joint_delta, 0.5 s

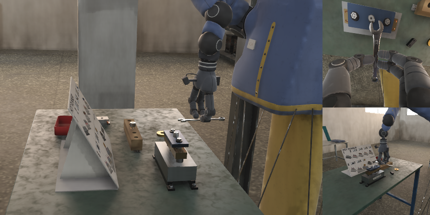R joints 123 -7 -115 112 -54 22 -56, 530 225 183, 0 -5 -100, -11 -99 4, 6, tips 0 -16 159, 15 12 161, -15 12 161. Torso joints 725. Base. Camera 1184 1356 604, -39 -88 -29, -92 39 5

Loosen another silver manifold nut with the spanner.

R479519474538515456516494t500505497i500497498m500497498 B500500500
